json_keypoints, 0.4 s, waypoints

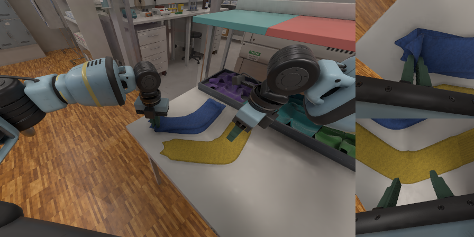R 498 -135 892, 9 11 -99, 76 -64 0, 60. L 553 151 817, 0 0 -100, 2 -100 0, 6. Base. Head 9 46. Camera 225 12 1204, 69 10 -72, 15 -99 0
{"right": {"points": [488.0, -148.6, 1011.1, 467.8, -109.8, 892.5, 528.8, -161.1, 892.1]}, "left": {"points": [552.5, 151.6, 936.5, 553.2, 138.0, 816.6, 552.7, 164.4, 816.5]}, "base": [0.0, 0.0, 0.000], "head": [0.149, 0.800]}

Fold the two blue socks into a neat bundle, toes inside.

{"right": {"points": [488.3, -149.0, 1011.3, 468.2, -110.1, 892.7, 529.2, -161.3, 892.3]}, "left": {"points": [552.5, 149.2, 935.5, 553.1, 135.0, 815.6, 552.6, 162.6, 815.5]}, "base": [0.1, -0.1, 0.000]}
